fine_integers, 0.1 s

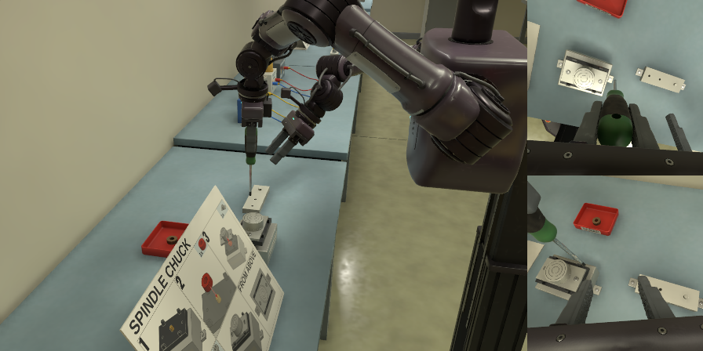R 465 -155 206, 61 28 -74, 38 -92 -3, 55. L 499 -47 282, 7 -13 -99, 24 -96 14, 31. Base. Camera 240 1005 741, 19 -87 -45, -98 -21 0
46469,-15506,20620,-27316,-5280,-10466,5510,49877,-4732,28173,29820,3649,848,3134,0,0,0

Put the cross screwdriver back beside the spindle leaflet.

47337,-16996,22535,-28062,-586,-11123,5510,51211,-5153,27131,27144,8203,1022,0,2,3,-3
